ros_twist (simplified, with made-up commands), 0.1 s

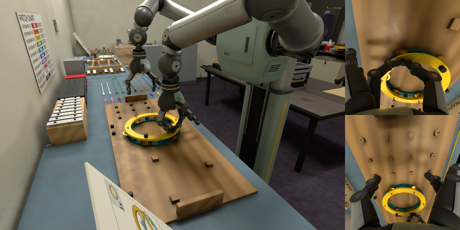R 506 -192 937, 0 0 -100, -100 9 0, 100, tips 0 -60 145, 23 100 131, 0 58 147, -23 103 129. L 491 106 876, -3 0 -100, 100 3 -3, 8, tips 0 15 142, 23 -98 133, 0 -11 143, -23 -96 135. Base. Camera 769 685 1239, -39 -81 -43, -90 44 0

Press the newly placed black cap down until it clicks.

right_twist: {linear: {x: 0.000, y: 0.000, z: 0.000}, angular: {x: 0.00, y: 0.00, z: 0.00}}
right_gripper: {position: 0.101}
right_thumb: {thumb_x: 0.000, thumb_y: 0.000, thumb_z: 0.000}
right_index: {index_x: 0.000, index_y: 0.000, index_z: 0.000}
right_middle: {middle_x: 0.000, middle_y: 0.000, middle_z: 0.000}
right_ring: {ring_x: 0.000, ring_y: 0.000, ring_z: 0.000}
left_twist: {linear: {x: -0.003, y: 0.000, z: 0.030}, angular: {x: 0.00, y: -0.10, z: 0.00}}
left_gripper: {position: 0.000}
left_thumb: {thumb_x: 0.000, thumb_y: 0.063, thumb_z: 0.029}
left_index: {index_x: 0.000, index_y: 0.014, index_z: 0.011}
left_middle: {middle_x: 0.000, middle_y: -0.087, middle_z: 0.048}
left_ring: {ring_x: 0.000, ring_y: 0.031, ring_z: 0.017}
cmd_vel: {linear: {x: 0.000, y: 0.000}, angular: {z: 0.00}}
